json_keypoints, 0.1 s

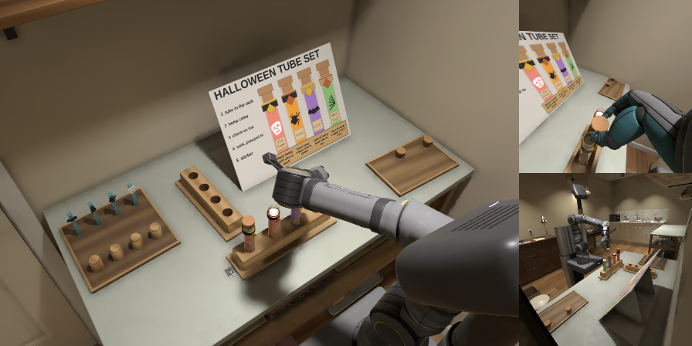R 400 -25 211, 50 -6 -87, -10 -99 1, 14, tips 13 20 104, 12 55 105, 6 37 53. Base. Camera -71 432 960, 55 -39 -74, -58 -82 0
{"arm": {"points": [340.6, -17.7, 314.8, 402.0, -7.8, 210.8, 398.5, -41.4, 211.0], "thumb": [12.7, 20.1, 104.3], "index": [12.5, 55.3, 105.0], "middle": [5.7, 37.5, 52.6]}, "base": [0.0, 0.0, 0.000]}

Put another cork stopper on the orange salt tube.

{"arm": {"points": [348.1, 41.5, 307.2, 408.4, 49.4, 203.2, 407.9, 29.1, 203.4], "thumb": [13.8, 37.3, 100.1], "index": [15.1, 38.5, 99.1], "middle": [5.7, 37.0, 53.0]}, "base": [0.0, -0.2, 0.000]}
